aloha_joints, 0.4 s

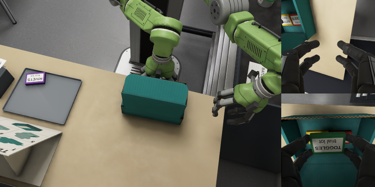R joints -43 3 66 42 45 -134 -2, 459 130 97, 11 0 -99, -6 100 -1, 68, tips 18 -43 146, 18 41 146, -18 42 146, -18 -42 146. L joints 32 2 77 32 85 -149 -54, 524 363 150, 14 -34 -93, 8 94 -33, 36, tips 19 26 146, 18 -26 147, -18 -27 147, -18 26 147. Torso joints 703. Base. Camera 886 173 841, -45 -11 -88, -27 96 2
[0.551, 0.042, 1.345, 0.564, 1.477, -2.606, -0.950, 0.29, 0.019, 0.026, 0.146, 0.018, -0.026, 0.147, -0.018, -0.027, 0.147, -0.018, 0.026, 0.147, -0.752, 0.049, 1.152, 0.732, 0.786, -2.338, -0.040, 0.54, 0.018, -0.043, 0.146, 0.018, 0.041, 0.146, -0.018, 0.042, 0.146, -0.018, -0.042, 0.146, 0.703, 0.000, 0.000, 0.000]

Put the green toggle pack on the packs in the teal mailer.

[0.551, 0.045, 1.341, 0.562, 1.477, -2.605, -0.951, 0.29, 0.018, 0.026, 0.147, 0.018, -0.026, 0.147, -0.018, -0.026, 0.146, -0.018, 0.026, 0.147, -0.744, 0.053, 1.121, 0.747, 0.766, -2.301, -0.070, 0.42, 0.018, -0.028, 0.144, 0.018, 0.018, 0.142, -0.018, 0.019, 0.142, -0.018, -0.018, 0.142, 0.703, 0.000, 0.000, 0.000]
